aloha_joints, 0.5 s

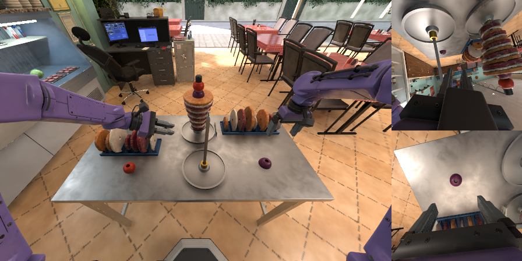R joints 153 10 -11 90 16 -73 8, 527 -368 216, 0 0 -100, 0 100 0, 94. L joints 155 5 -2 111 91 -69 45, 523 106 238, 24 -83 -51, 93 4 37, 21. Torso joints 680. Base. Head 0 45. Camera 132 0 619, 71 0 -70, 0 -100 0
[2.704, 0.087, -0.041, 1.932, 1.587, -1.196, 0.792, 0.22, 2.672, 0.173, -0.186, 1.567, 0.278, -1.273, 0.145, 1.00, 0.680, 0.000, 0.000, 0.000, 0.002, 0.781]

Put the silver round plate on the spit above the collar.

[2.638, 0.084, 0.027, 1.907, 1.429, -0.866, 0.740, 0.22, 2.672, 0.174, -0.186, 1.567, 0.278, -1.273, 0.145, 1.00, 0.680, 0.000, 0.000, 0.000, 0.003, 0.781]
